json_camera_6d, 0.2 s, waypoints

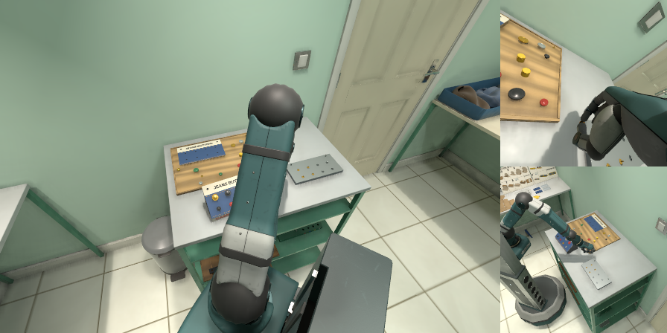R 129 -6 978, 0 70 71, 28 -68 67, 0, tips 17 35 106, 19 56 108, 7 44 65. Base. Head -60 46. Camera 748, 0 -70 -72
{"arm": {"position": [0.129, -0.006, 0.978], "rotation": [-0.959, -0.204, 0.196, 0.283, -0.684, 0.672], "gripper": 0.000, "thumb": [0.017, 0.035, 0.106], "index": [0.019, 0.056, 0.108], "middle": [0.007, 0.044, 0.065]}, "base": [0.000, 0.000, 0.000], "head": [-1.049, 0.800]}

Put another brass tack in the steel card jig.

{"arm": {"position": [0.191, -0.003, 0.975], "rotation": [-0.928, -0.264, 0.265, 0.374, -0.664, 0.648], "gripper": 0.000, "thumb": [0.018, 0.038, 0.104], "index": [0.020, 0.052, 0.106], "middle": [0.007, 0.045, 0.065]}, "base": [0.000, 0.000, 0.000], "head": [-1.048, 0.800]}
